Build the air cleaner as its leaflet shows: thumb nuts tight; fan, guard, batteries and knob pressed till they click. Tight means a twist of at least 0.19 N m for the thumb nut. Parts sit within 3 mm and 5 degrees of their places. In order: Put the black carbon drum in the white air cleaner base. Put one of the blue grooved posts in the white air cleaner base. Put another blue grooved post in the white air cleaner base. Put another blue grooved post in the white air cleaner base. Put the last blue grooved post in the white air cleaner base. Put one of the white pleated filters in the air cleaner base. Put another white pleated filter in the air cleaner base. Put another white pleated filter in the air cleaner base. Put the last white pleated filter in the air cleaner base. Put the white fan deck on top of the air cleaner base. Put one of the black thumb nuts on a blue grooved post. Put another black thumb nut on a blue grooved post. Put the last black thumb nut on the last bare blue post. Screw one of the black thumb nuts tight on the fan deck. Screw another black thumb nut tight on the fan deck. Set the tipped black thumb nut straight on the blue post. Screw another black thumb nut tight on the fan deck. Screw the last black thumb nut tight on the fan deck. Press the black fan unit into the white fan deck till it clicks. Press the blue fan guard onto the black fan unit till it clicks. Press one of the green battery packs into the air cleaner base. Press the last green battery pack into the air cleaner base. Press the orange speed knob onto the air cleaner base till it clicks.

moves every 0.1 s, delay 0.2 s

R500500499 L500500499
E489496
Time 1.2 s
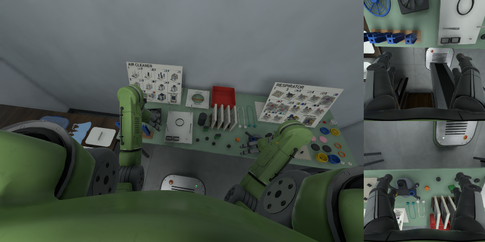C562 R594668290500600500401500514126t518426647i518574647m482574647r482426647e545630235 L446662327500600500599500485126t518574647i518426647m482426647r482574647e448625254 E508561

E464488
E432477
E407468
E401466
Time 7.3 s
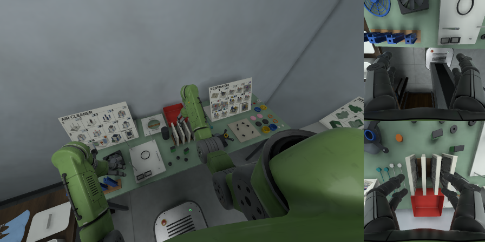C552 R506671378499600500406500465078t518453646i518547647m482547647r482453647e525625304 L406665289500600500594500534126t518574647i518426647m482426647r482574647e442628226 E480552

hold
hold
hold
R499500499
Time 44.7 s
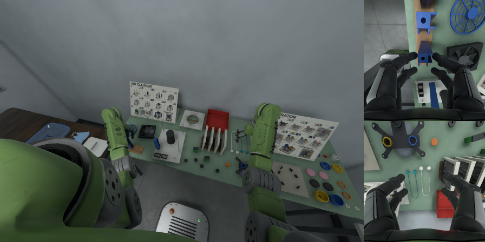C552 R592671342500600500404500528078t518453646i518547647m482547647r482453647e564625272 L404691355500600500526500596026t518522647i518480647m482478647r482522646e437630285 E516552

Lt500494500i500501500m500505500r500495500
Lt500494500m500505500r500495500
Lt500494499i500500499m500505500r500495500
Lt500493499m500505500r500495500
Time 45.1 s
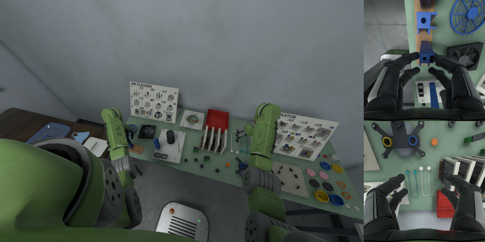C552 R592671342500600500404500528078t518453646i518547647m482547647r482453647e564625272 L404691355500600500526500596018t518516647i518482647m482484647r482516647e437630285 E516552

Lt500499499m500505500r500495500
Lm500505500r500495500
L500496499i500502499m500505500r500495500
L500490499m500505500r500495500
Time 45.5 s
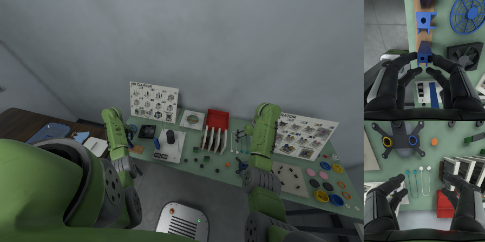C552 R592671342500600500404500528078t518453646i518547647m482547647r482453647e564625272 L404691355500600500526500596018t518514647i518480647m482491647r482509647e437630285 E516552

L500480499t500491497i500513496m500511495r500490495
L501471499t500483492i500524489m500521487r500479487
L501467499500499500500t500477488i500533483m500529480r500471480
L501470499
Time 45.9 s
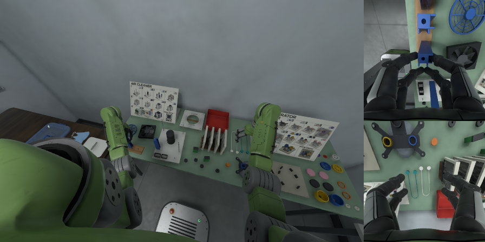C552 R592671342500600500404500528078t518453646i518547647m482547647r482453647e565625272 L404684355500600500526500596015t518513646i518482646m482495646r482506646e437628285 E516552

L500481499r500473483
L500492499
hold
hold
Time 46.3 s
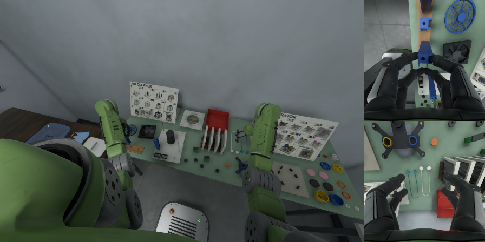C552 R592671342500600500404500528078t518453646i518547647m482547647r482453647e564625272 L404676355500600500526500597013t518512646i518482646m482495645r482505645e436624286 E516552

L500484499
L501468499
L507454500500497500500
L515451502500493500500
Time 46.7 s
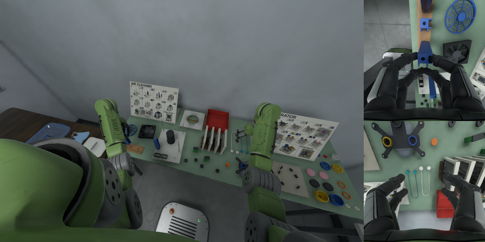C552 R592671342500600500404500528078t518453646i518547647m482547647r482453647e565625271 L405670355500600500526500597013t518512646i518482646m482495645r482505645e436622286 E516552

L529456507500485500500
Re500501501 L542467510499478500500e513477507
Re500502501 L550478512499474500500e516482506
L554486512500472499500e517490507
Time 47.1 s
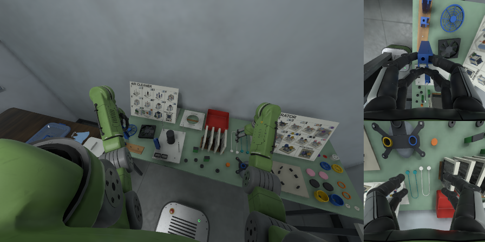C552 R592671342500600500404500528078t518453646i518547647m482547647r482453647e565626272 L415653358500600500506500600013t518512646i518482646m482495645r482505645e439613288 E516552

Re501501501 L556490511500470499500e518495506
L556490509500470499500e518496507
L556490505500470499500e518496505
L556490502500470499500e519497506
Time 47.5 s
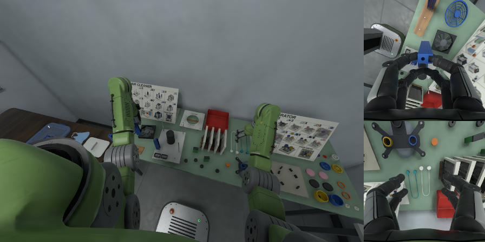C552 R592672342500600500404500528078t518453646i518547647m482547647r482453647e564627272 L435649362500600500470500595013t518512646i518482646m482495645r482505645e446610290 E516552

Re501500501 L556489499500470499500e519495503
L556490496500470499500e519495502
Re501500502 L556490492500470499500e519495499
L555491488500470500500e519496498
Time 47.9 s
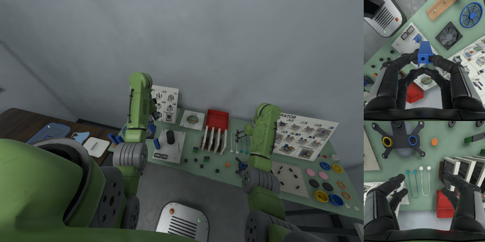C552 R592672342500600500404500528078t518453646i518547647m482547647r482453647e564627272 L458645363500600500433500574013t518512646i518482646m482495645r482505645e454608290 E516552

Re501501501 L555491486500471500500e519495498
L552493484500472499500e518496497
L542502480500476499500e513505492
L529514476500481499500e507515487
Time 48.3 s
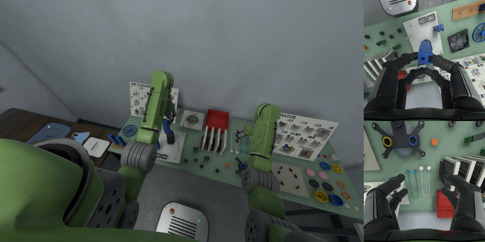C552 R592672342500600500404500528078t518453646i518547647m482547647r482453647e564627272 L481642359499600500409499541013t518512646i518482646m482495645r482505645e462606289 E516552

L513519478500489499500
L501516484
L496511491
L497506496499500499500e498501497
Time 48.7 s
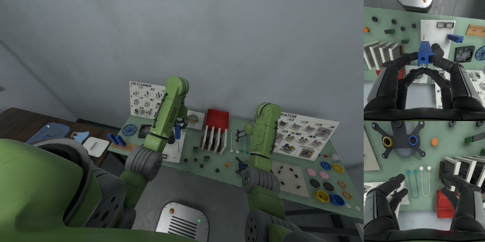C552 R592670342500600500404500528078t518453646i518547647m482547647r482453647e564626272 L491645351500600501402500519013t518512646i518482646m482495645r482505645e463611283 E516552

Re500490499 Le499497499
L499500499
hold
hold
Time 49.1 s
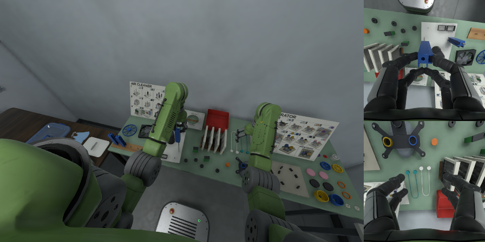C552 R592671342500600500404500528078t518453646i518547647m482547647r482453647e564625272 L491649349501600500402501519013t518512646i518482646m482495645r482505645e463613282 E516552

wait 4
L499499499
hold
hold
hold
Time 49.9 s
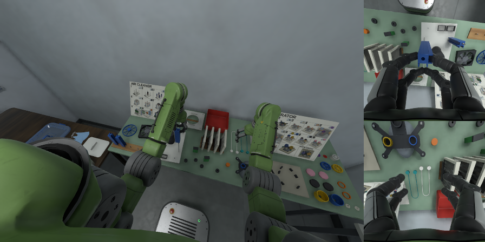C552 R592671342500600500404500528078t518453646i518547647m482547647r482453647e564625272 L490649349501600500402501519013t518512646i518482646m482495645r482505645e462612282 E516552

L499502498
L499505498
L499506498
L499505499
L499505499
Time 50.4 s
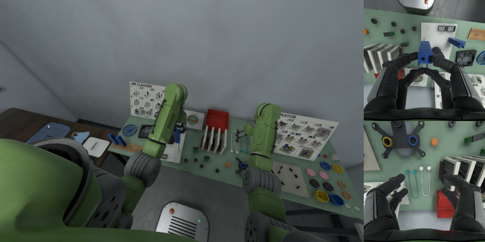C552 R592671342500600500404500528078t518453646i518547647m482547647r482453647e564625272 L490650349501600500402501519013t518512646i518482646m482495645r482505645e462614281 E516552

L499505499
L500505499e500502501
L500505499e500501500
L499506499e500502500
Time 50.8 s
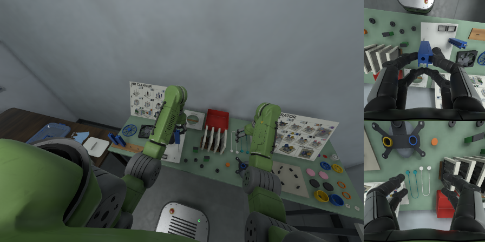C552 R592671342500600500404500528078t518453646i518547647m482547647r482453647e564625272 L490653349501600500402501519013t518512646i518482646m482495645r482505645e462615281 E516552

L499505499e500502500
hold
hold
hold
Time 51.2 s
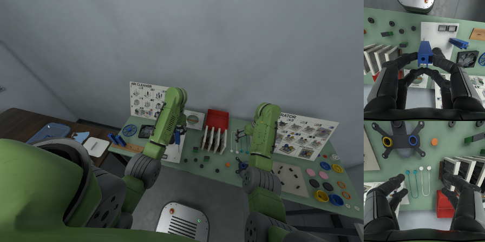C552 R592671342500600500404500528078t518453646i518547647m482547647r482453647e564625272 L490655349501600500402501519013t518512646i518482646m482495645r482505645e462616281 E516552

L498501498
L497500497
L498500498
L500500500
L502499501
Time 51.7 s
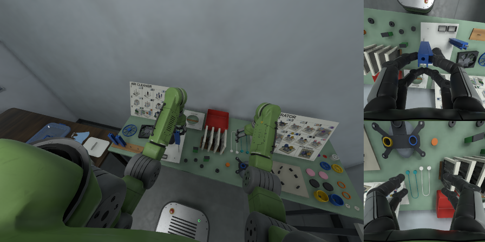C552 R592671342500600500404500528078t518453646i518547647m482547647r482453647e564625272 L490655349501600500402501519013t518512646i518482646m482495645r482505645e462616280 E516552

L503499501
L501500500
L498501498
L497501497
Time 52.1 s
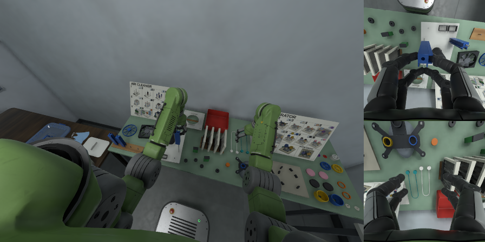C552 R592671342500600500404500528078t518453646i518547647m482547647r482453647e564625272 L491655349501600500402501519013t518512646i518482646m482495645r482505645e462616281 E516552

hold
hold
hold
L500511499
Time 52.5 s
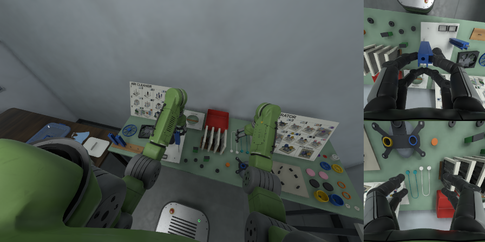C552 R592671342500600500404500528078t518453646i518547647m482547647r482453647e564625272 L490655349501600500402501519013t518512646i518482646m482495645r482505645e462616281 E516552

L500524499e499511498
L499534499e499514496
L499537499
L499538499501500500500
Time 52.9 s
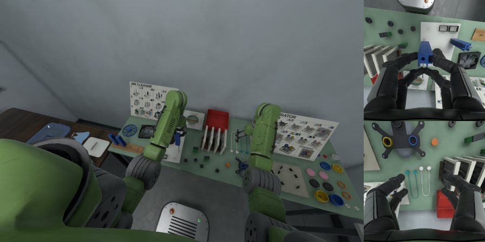C552 R592671342500600500404500528078t518453646i518547647m482547647r482453647e564625272 L490664349501600499402501519013t518512646i518482646m482495645r482505645e461620280 E516552

L500537499
L499536499
L499533499
L499525499
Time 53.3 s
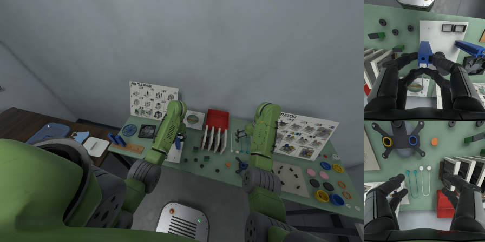C552 R592670342500600500404500528078t518453646i518547647m482547647r482453647e564625272 L490679349500600500402500519013t518512646i518482646m482495645r482505645e461627278 E516552

L499518498
L499509499
L499503499
hold
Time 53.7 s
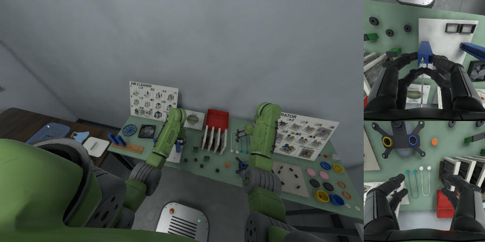C552 R592670342500600500404500528078t518453646i518547647m482547647r482453647e564625272 L490687349500600500402500518013t518512646i518482646m482495645r482505645e461631277 E516552

hold
Lt500489495i500517493m500515492r500485492
Lt500499500i500501500m500501500r500499500
Lt500501500i500499500m500499500r500501500
Lt500502500i500499500m500499500r500501500
Lt500502499i500499499m500499499r500501499
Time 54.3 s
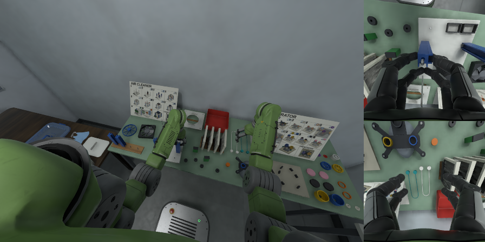C552 R592670342500600500404500528078t518453646i518547647m482547647r482453647e564625272 L490687349501600500402501519018t518514646i518480647m482493646r482507646e461631277 E516552

Lt500503500i500498500m500498500r500502500
Lt500510500i500492500m500487500r500513500
Lt500518501i500487500m500480501r500519501
Lt501521500i500487500m500480501r500520501
Lt500509500i500493500
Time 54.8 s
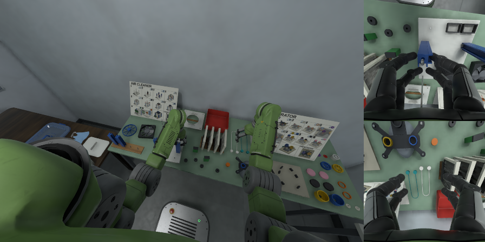C552 R592670342500600500404500528078t518453646i518547647m482547647r482453647e564625272 L490687349500600500402500519035t518524646i518473646m482482646r482518646e461631277 E516552

Lt500500501i500499500m500494500
Lt500496501i500502500
Li500503500
hold
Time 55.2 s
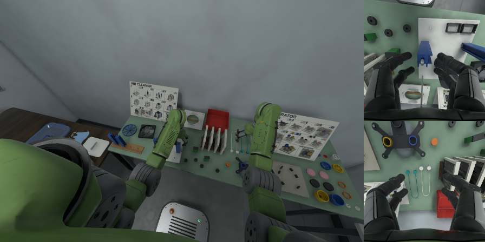C552 R592670342500600500404500528078t518453646i518547647m482547647r482453647e564625272 L490687349501600500402500519049t518532647i518467646m482470647r482530647e461631277 E516552

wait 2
L499484499
L498468499500501500500
L492456500500504500500
L483455500500508500500
